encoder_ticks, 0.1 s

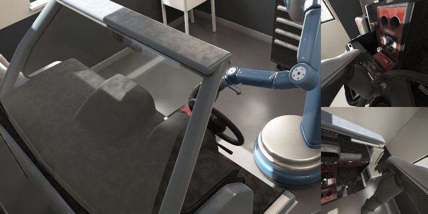R joints 108 14 -69 71 -113 98 -128, 842 6 1772, 0 0 -100, 100 0 0, 136, tips 21 -15 175, 30 148 177, 6 149 178, -18 150 173, -40 147 146. L joints 22 55 -58 103 -23 -55 4, 724 465 1088, 55 76 -33, -72 64 28, 68, tips 21 -22 177, 30 -111 178, 6 -111 177, -18 -112 173, -39 -114 155. Torso joints 755. Camera 672 2043 2513, 13 -74 -66, -99 -6 -13
3277,2210,1260,2860,764,3166,592,136,21,-15,175,30,148,177,6,149,178,-18,150,173,-40,147,146,2296,2673,1383,3222,1789,1426,2097,68,21,-22,177,30,-111,178,6,-111,177,-18,-112,173,-39,-114,155,755

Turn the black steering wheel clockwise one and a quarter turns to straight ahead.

3277,2209,1260,2859,764,3166,592,136,21,-15,175,30,148,177,6,149,178,-18,150,173,-40,147,146,2269,2672,1435,3233,1722,1428,2205,68,21,-22,177,30,-111,178,6,-111,177,-18,-111,173,-39,-114,155,755
